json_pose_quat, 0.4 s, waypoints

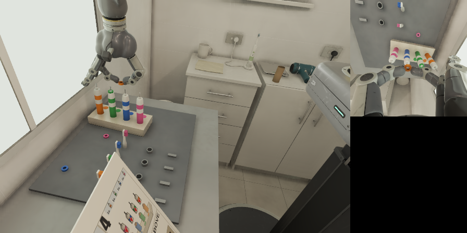R 688 -113 217, 4 -14 -99, 100 9 3, 11, tips 0 -20 158, 30 106 172, 0 14 160, -30 100 174. Base. Camera 429 451 523, 9 -81 -58, -98 -18 10
{"arm": {"position": [0.688, -0.113, 0.217], "rotation": [0.061, 0.675, 0.734, -0.037], "gripper": 0.011, "thumb": [0.000, -0.020, 0.158], "index": [0.030, 0.106, 0.172], "middle": [0.000, 0.014, 0.160], "ring": [-0.030, 0.100, 0.174]}, "base": [0.000, 0.000, 0.000]}

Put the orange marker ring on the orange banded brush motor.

{"arm": {"position": [0.719, -0.138, 0.225], "rotation": [0.068, 0.499, 0.864, -0.020], "gripper": 0.000, "thumb": [0.000, -0.017, 0.157], "index": [0.030, 0.111, 0.168], "middle": [0.000, 0.010, 0.158]}}
